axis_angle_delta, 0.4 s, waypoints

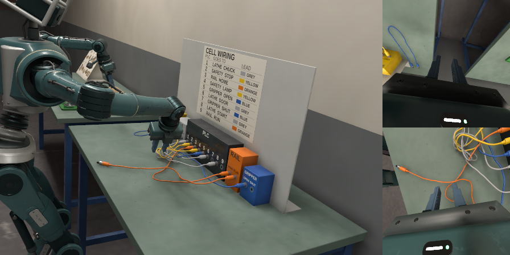R 414 -323 111, 4 49 -87, 100 -8 1, 28. L 433 379 195, 32 -1 -95, 1 100 0, 28. Base. Camera -95 -1411 572, 48 83 -29, 88 -47 11

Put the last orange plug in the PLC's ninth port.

right position: -6.9 6.2 -0.6; rotation: 0.00 0.01 1.00 29.5
left position: 0.0 0.0 0.0
